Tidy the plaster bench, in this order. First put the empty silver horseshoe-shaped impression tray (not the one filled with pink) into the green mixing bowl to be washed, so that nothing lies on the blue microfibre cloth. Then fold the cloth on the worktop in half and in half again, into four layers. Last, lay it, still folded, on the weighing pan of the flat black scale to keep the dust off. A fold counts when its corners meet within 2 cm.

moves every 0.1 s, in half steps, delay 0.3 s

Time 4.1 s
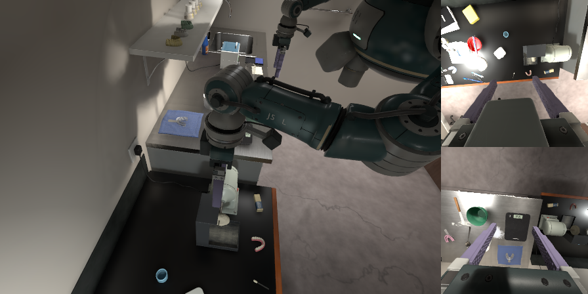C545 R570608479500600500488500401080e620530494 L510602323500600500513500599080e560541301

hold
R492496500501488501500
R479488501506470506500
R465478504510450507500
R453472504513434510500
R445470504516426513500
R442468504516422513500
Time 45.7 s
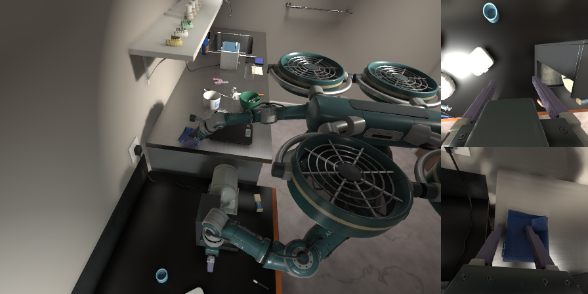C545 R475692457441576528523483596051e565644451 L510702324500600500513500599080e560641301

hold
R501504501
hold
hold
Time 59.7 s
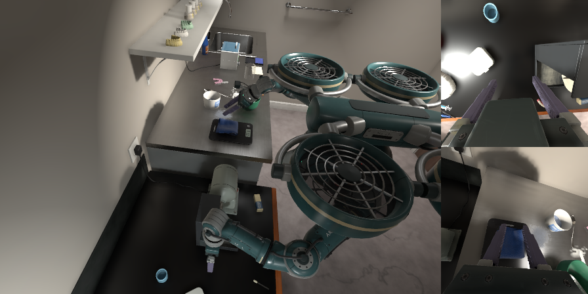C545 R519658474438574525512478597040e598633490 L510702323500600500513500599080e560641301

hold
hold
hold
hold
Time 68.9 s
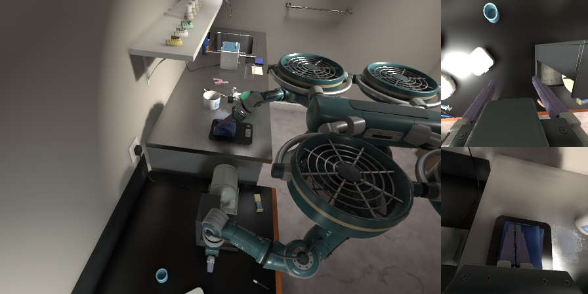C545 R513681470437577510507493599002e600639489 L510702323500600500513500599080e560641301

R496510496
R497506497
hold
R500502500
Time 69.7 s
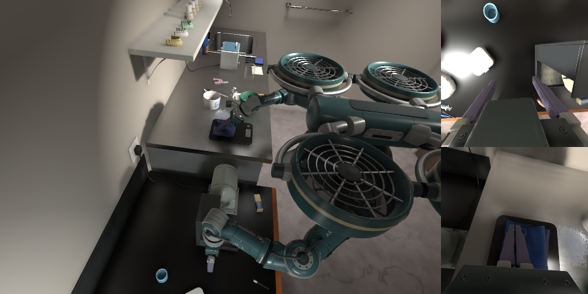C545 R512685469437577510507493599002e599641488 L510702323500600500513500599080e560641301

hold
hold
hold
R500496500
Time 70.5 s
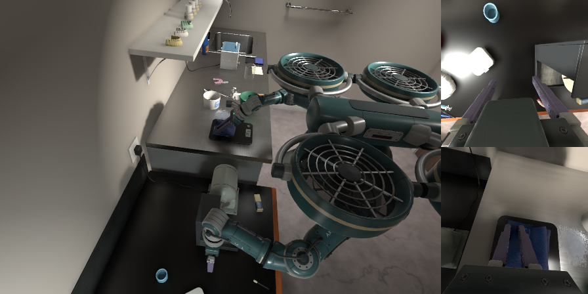C545 R512684468437577510507493599018e599641488 L510702323500600500513500599080e560641301

R509462545493506501500
R507470552492506503500
R507478547493506501500
R506484537494504500500
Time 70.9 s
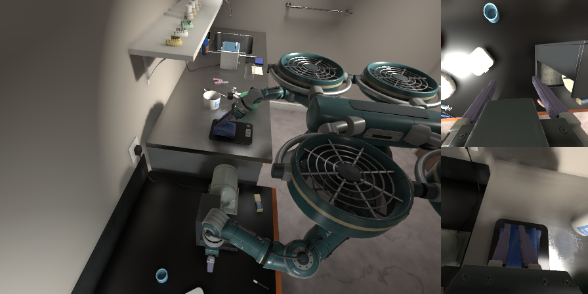C545 R513675472437577510509495599018e600638489 L510702323500600500513500599080e560641301

R503490523496502501500
R501494516
hold
R500500503
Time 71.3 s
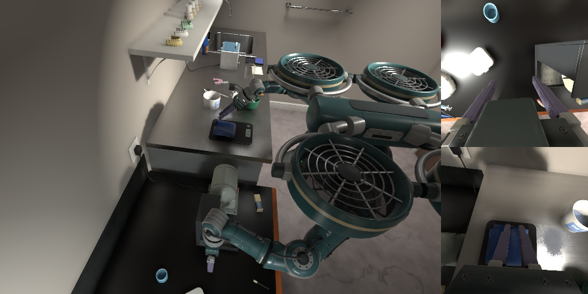C545 R514671480437577508512500599018e604634492 L510702323500600500513500599080e560641301

hold
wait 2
R497516494500500500482
R493534490
R491544489
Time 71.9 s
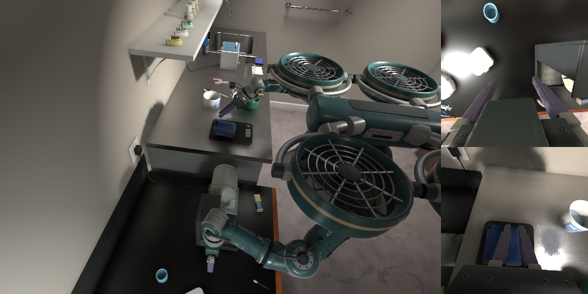C545 R514671482436576508512500599018e605633492 L510702323500600500513500599080e560641301

R494542492
R497534494
R499528499
R500524503
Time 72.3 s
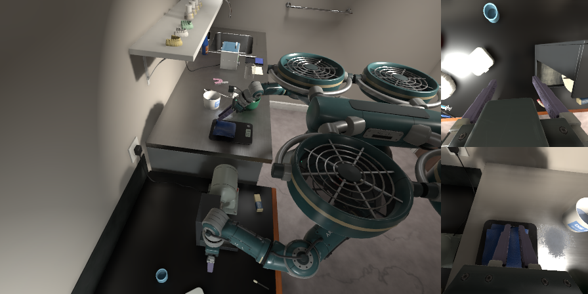C545 R513676480436576508512500599018e604635491 L510702323500600500513500599080e560641301

R501520507
R503512511
R501504516
R501502516
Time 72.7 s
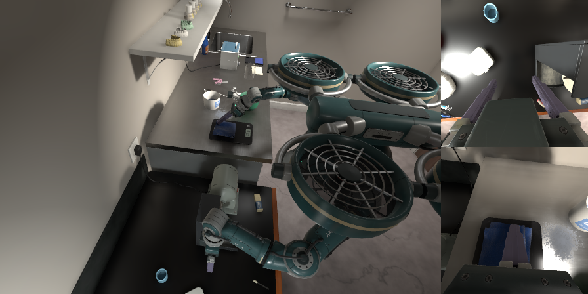C545 R512681480436576508512500599000e604637491 L510702323500600500513500599080e560641301

R500500517
R501500516
R501498516
R501500510
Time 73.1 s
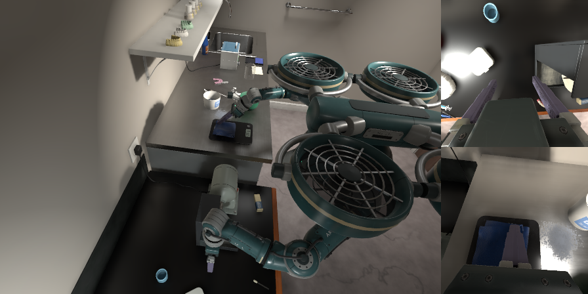C545 R513684482436576508512500599000e605637491 L510702323500600500513500599080e560641301

R500500506
hold
hold
hold
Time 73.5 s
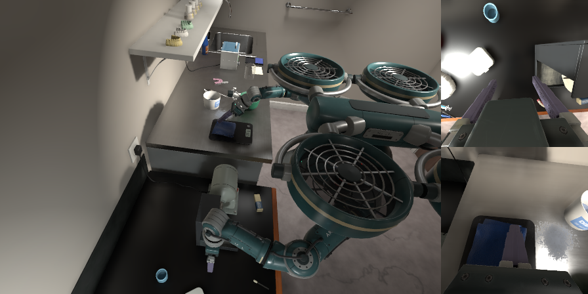C545 R513683485436576508512500599000e606636492 L510702323500600500513500599080e560641301

R500486500500502497500
R500470497
R499460484
R498462470
R497468463
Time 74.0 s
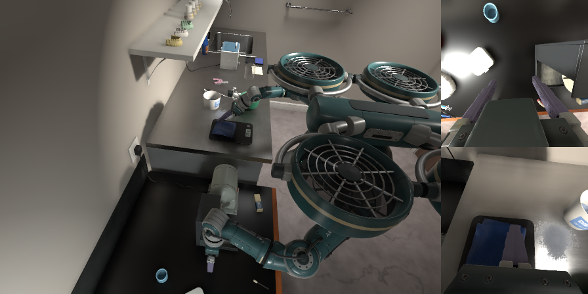C545 R513683486436577508513500599000e606636492 L510702323500600500513500599080e560641301

R497474466
R497482475
R500490483
hold
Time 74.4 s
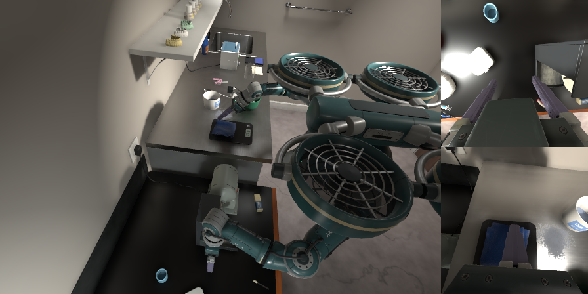C545 R513675481437577509513500599000e604635491 L510702323500600500513500599080e560641301

R500498497
hold
hold
hold
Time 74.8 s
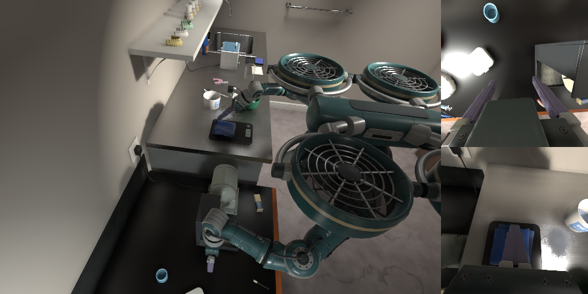C545 R513673477437577509513500599000e602635491 L510702323500600500513500599080e560641301

R494508497504506499538
R490516496510512499500
R487520493513516499500
R486518494513518499500
R486518494513518499500
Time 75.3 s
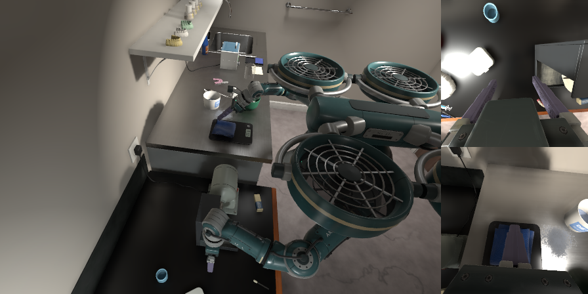C545 R513673477437577509514500599000e601636490 L510702323500600500513500599080e560641301

R486520494513518499500
R487524493513518499500
R489526494511516497500
R493526496
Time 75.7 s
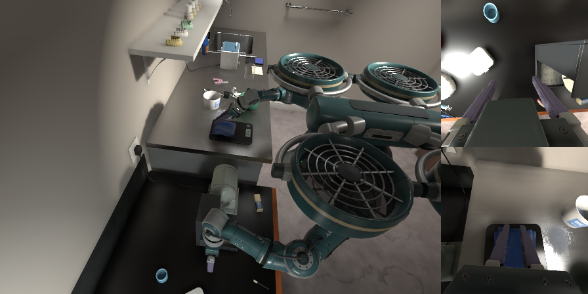C545 R510677476440577522524492597023e594640487 L510702323500600500513500599080e560641301

R499526499
R501520501
R500512500
hold
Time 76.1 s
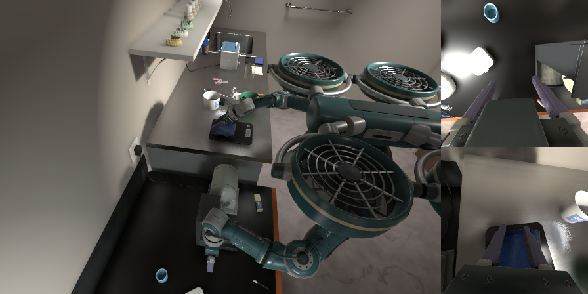C545 R507681475444576535535483592038e588644482 L510702323500600500513500599080e560641301

hold
hold
R501502501500502500504
R501504501500506500500
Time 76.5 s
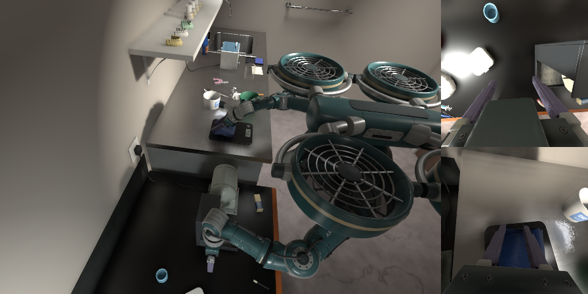C545 R507685475444575535535483592038e588645481 L510702323500600500513500599080e560641301

R503508500500508500500
R503508500499510501500
R504508501499510501500
R503508503497508500500
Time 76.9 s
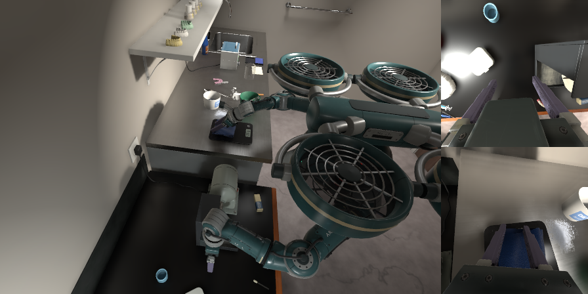C545 R507685475445575536537483591038e588645481 L510702323500600500513500599080e560641301

R503506503499506499500
R501504501
hold
hold
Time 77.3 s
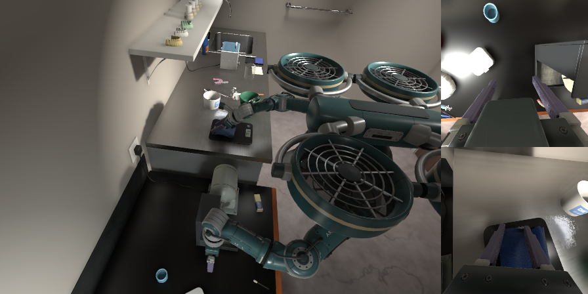C545 R508686475447575539542484589042e587646480 L510702323500600500513500599080e560641301

hold
R501502499
hold
hold
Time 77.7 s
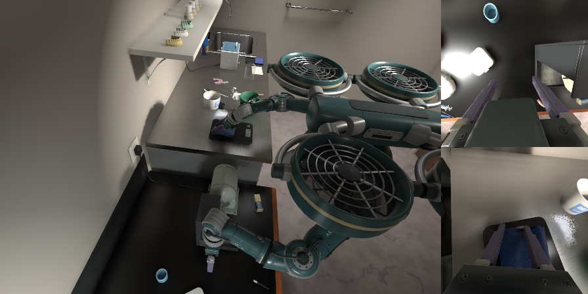C545 R508687475448576539544484589042e587646480 L510702323500600500513500599080e560641301

hold
R500504500
hold
hold
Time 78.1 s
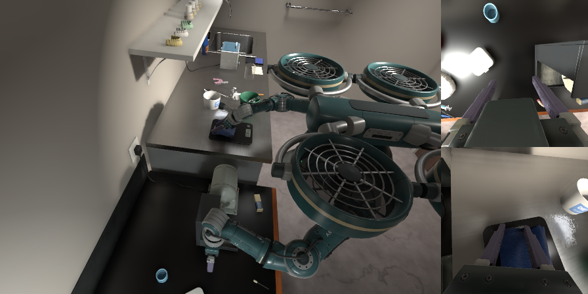C545 R508687475448576539544484589042e587646480 L509702324500600500513500599080e560641301

hold
R500502500500500500504
hold
R501502501500500500507
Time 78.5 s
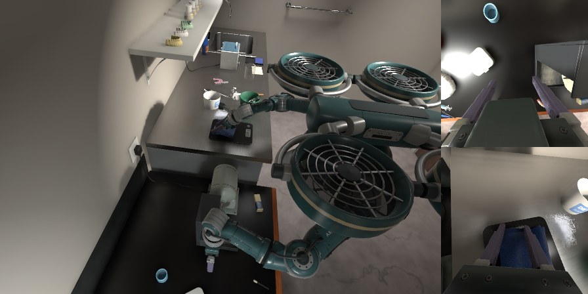C545 R508687475448576539544484589042e587646480 L509702324500600500513500599080e560641301

hold
R503500503500500500504
R504502504
R503502506497500500504
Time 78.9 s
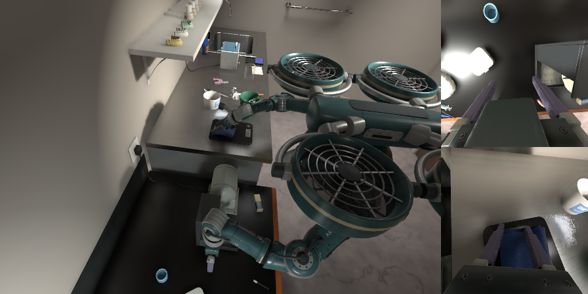C545 R508687475448576539544484589049e587646480 L509702324500600500513500599080e560641301

R503502506
R503502506497500500500
R503502503499500501500
R503502503
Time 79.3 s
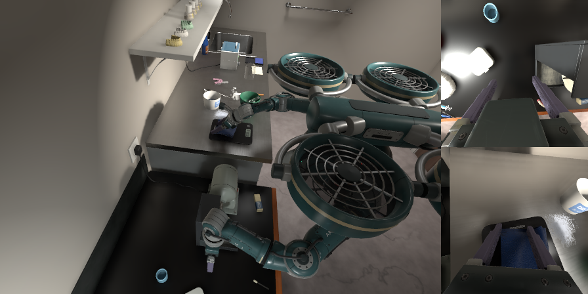C545 R509687476447575539544484589056e588646481 L510702323500600500513500599080e560641301

R501502501499500501500
hold
hold
R500484500
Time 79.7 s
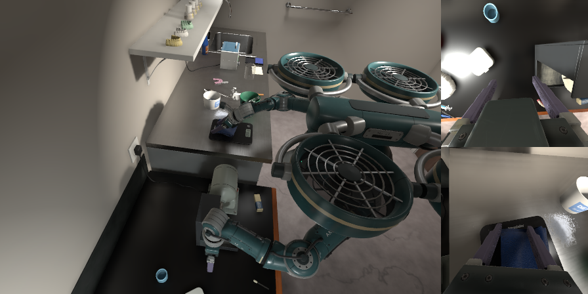C545 R509687477447576538544486589056e589646481 L509702323500600500513500599080e560641301

R500468500500500500524
R501458501
R508456503497498500500
R521448504493490501500
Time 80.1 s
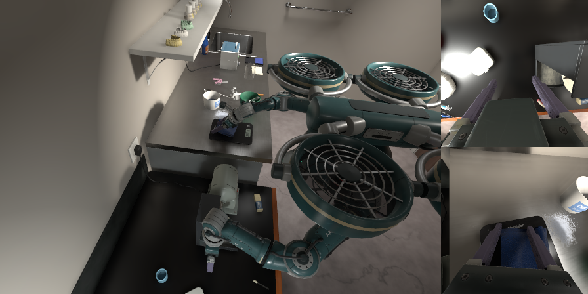C545 R509687477447576538544487589056e589646482 L510702323500600500513500599080e560641301

R535440504489484503500
R544434507487482504500
R547436507487480504500
R538448504489482503500
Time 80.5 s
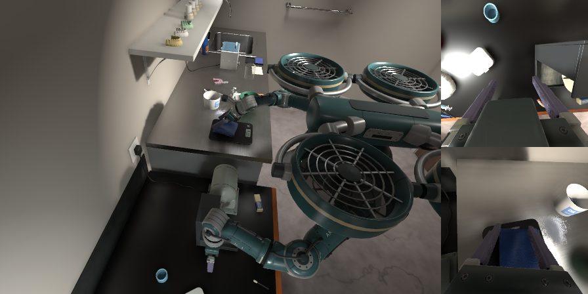C545 R511678477445576535541489590065e591642484 L509702323500600500513500599080e560641301

R528462503492488503500
R516476501496494501500
R508488503497496500500
R504494501
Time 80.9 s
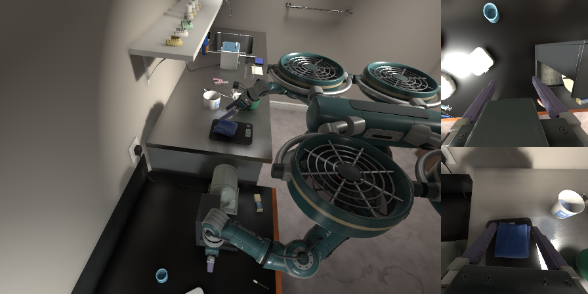C545 R519666478440577523531496595080e603633491 L510702323500600500513500599080e560641301

hold
hold
hold
hold
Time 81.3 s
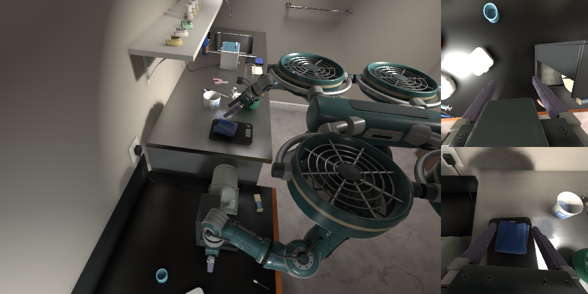C545 R522662479438577517527500596080e607631493 L510702323500600500513500599080e560641301

hold
hold
hold
hold
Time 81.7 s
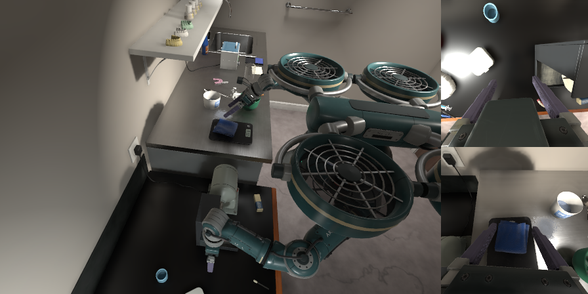C545 R522662479438577517527500596080e607631493 L510702323500600500513500599080e560641301

hold
hold
hold
hold
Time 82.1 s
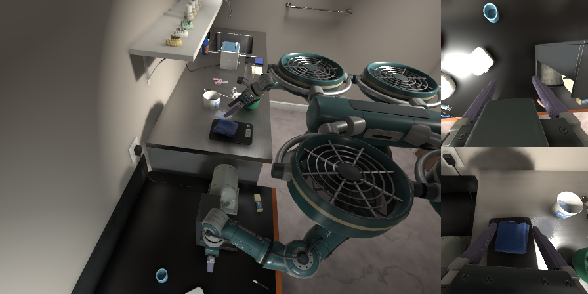C545 R522662479438577517527500596080e607631493 L510702323500600500513500599080e560641301

done
